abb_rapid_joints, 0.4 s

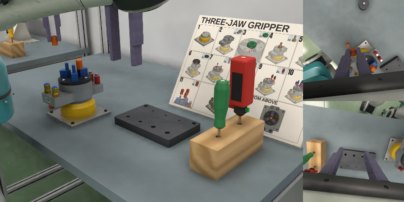R joints 102 49 -79 119 108 -104 59, 366 -192 231, 0 0 -100, -24 97 0, 60. L joints 98 54 -72 131 109 -105 -26, 314 201 220, 2 1 -100, 96 -28 1, 17. Torso joints 386. Base. Camera 53 -853 414, 46 81 -37, 86 -50 -3
T_ROB_R: MoveAbsJ [102.3,49.1,-78.5,118.8,107.6,-104.2,58.6], vmax, fine, tool0;
T_ROB_R: g_MoveTo 59.7;
T_ROB_L: MoveAbsJ [98.2,53.7,-72.0,131.2,109.2,-105.4,-25.5], vmax, fine, tool0;
T_ROB_L: g_MoveTo 16.9;
Set_torso [386.1];
Set_base [0.0,0.0,0.0];

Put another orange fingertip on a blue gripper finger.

T_ROB_R: MoveAbsJ [102.5,48.9,-78.5,118.7,107.8,-104.4,58.7], vmax, fine, tool0;
T_ROB_L: MoveAbsJ [103.2,43.5,-76.5,127.3,110.6,-102.0,-19.2], vmax, fine, tool0;
T_ROB_L: g_MoveTo 0.3;
Set_torso [383.9];
Set_base [-0.1,0.0,0.0];
